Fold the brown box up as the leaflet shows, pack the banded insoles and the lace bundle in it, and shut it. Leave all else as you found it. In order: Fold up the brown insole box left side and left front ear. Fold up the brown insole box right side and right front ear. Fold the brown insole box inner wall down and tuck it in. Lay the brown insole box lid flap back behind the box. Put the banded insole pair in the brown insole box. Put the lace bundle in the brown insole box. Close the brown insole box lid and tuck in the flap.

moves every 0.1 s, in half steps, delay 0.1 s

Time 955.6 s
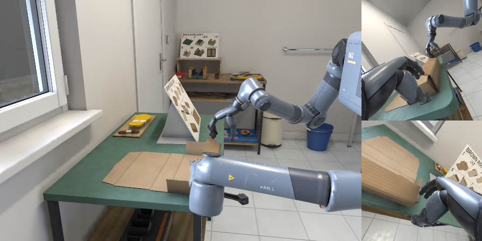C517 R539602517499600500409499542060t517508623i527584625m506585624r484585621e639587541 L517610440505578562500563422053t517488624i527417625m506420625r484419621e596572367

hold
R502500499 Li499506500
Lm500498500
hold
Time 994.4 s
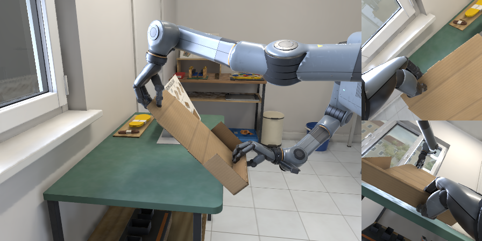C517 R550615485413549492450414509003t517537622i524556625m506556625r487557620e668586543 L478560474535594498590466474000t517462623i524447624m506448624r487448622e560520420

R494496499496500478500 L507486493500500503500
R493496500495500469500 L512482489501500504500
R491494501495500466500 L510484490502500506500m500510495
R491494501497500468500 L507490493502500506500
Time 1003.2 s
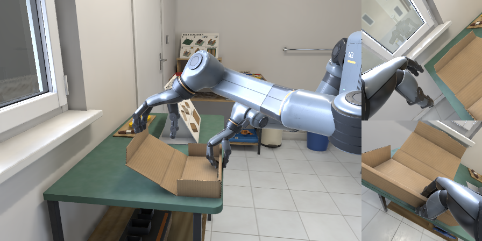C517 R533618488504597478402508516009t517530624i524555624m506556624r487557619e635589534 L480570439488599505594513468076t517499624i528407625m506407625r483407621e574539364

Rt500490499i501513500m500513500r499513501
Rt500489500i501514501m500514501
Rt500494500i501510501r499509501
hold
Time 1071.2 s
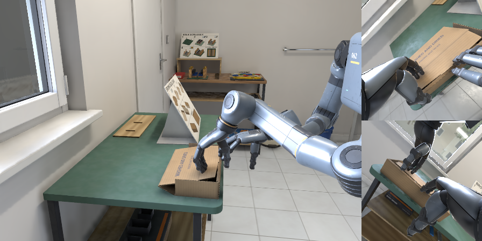C517 R548612481462592503408462503096t517487622i528599625m506607624r482607622e652589543 L525608460522597499593479469055t517490624i527417624m506419624r484417621e587569378

hold
Lm500497501
Ri499492502
Li500499501m500496501
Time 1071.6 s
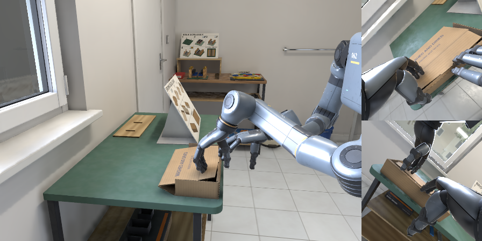C517 R548612481462592503408462503096t517487622i528599625m506607624r482607622e652589543 L525608460522597499593478469055t517490624i527417624m506419624r484417621e587569378

hold
Ri499493501m500481502 Lm500496501
Ri499494501 Lm500496500
hold
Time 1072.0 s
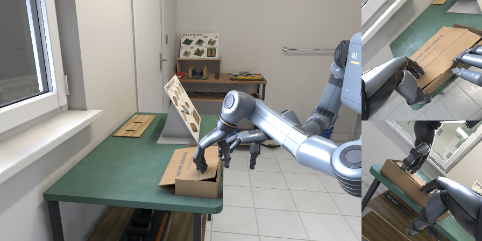C517 R548612481462592503408462503096t517487622i528599625m506607624r482607622e652589543 L525608460522597499593478469056t517490624i527417625m506417625r484417621e587569378

hold
Rm500480502 Li500500499
Ri499494501
Lm500500501
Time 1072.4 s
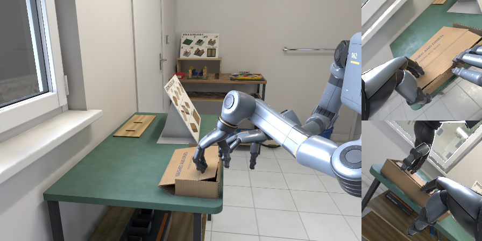C517 R548612481462592502408462503096t517487622i528599625m506607624r482607622e652589543 L525608460522597499593478469057t517490624i527417625m506415624r484417621e587569378

Ri499495501
Ri499494501 Lm500501501
hold
hold
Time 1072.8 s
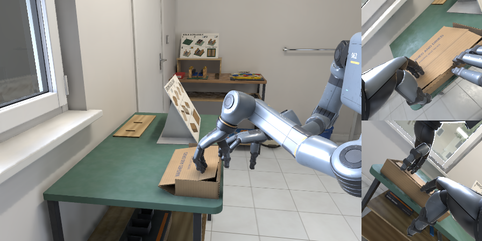C517 R548612481462592502408462503096t517487622i528599625m506607624r482607622e652589543 L525608460522597499593478469057t517490624i527417624m506415625r484417621e587569379

Ri499493501 Lm500501500
Ri499492502
Lm500502500
L497510502
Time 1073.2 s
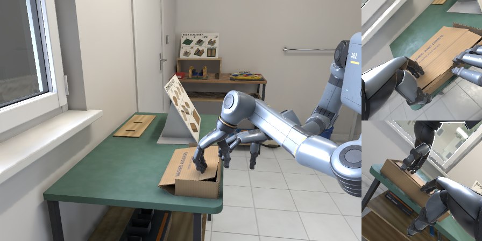C517 R548612481462592502408462503096t517487622i528599626m506607624r482607622e652589543 L525608460522597499593478469057t517490624i527417624m506416625r484417621e587569379

Ri499493501
Ri499494501
Lm500503500
Ri499495501
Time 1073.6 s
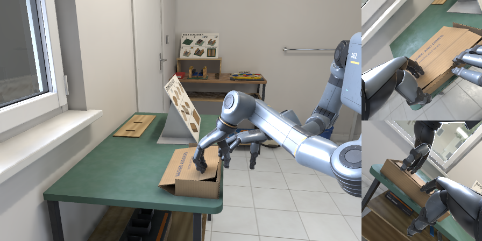C517 R548612481462592502408462503096t517487622i528599625m506607624r482607622e652588543 L525608460522597499593478469057t517490624i527417624m506416625r484417621e587569379

hold
hold
Lm500503500
hold
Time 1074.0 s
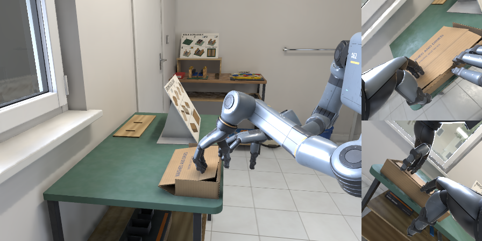C517 R548612481462592502408462503096t517487622i528599625m506607624r482607622e652589543 L525608460522597499593478469056t517490624i527417624m506416624r484417621e587569379

hold
Lm500503501
hold
Rm500480503
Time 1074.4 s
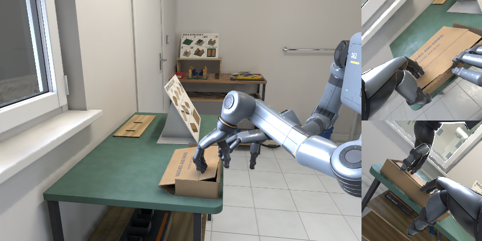C517 R548612481462592502408462503096t517487622i528599625m506607624r482607622e652588543 L525608460522597499593478469056t517490624i527417624m506417625r484417621e587569379

hold
Lm500503500
hold
hold
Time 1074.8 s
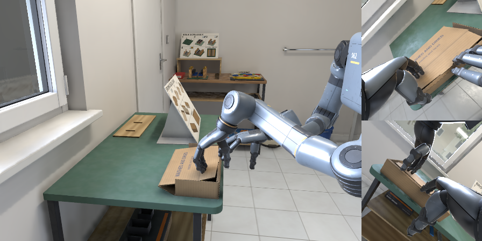C517 R548612481462592503408462503096t517487622i528599625m506607625r482607622e652589543 L525608460522597499593478469056t517490624i527417624m506417625r484417621e587569379

hold
hold
Rm500480502
hold
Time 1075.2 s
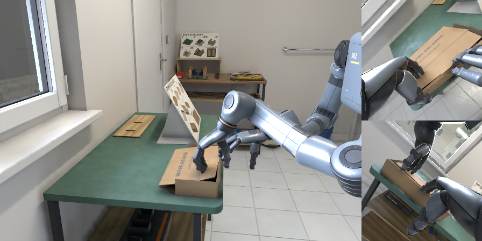C517 R548612481462592503408462503096t517487622i528599625m506607625r482607622e652589543 L525608461522597499593478469056t517490624i527417624m506417625r484417621e587569379

hold
Lm500502499
hold
hold
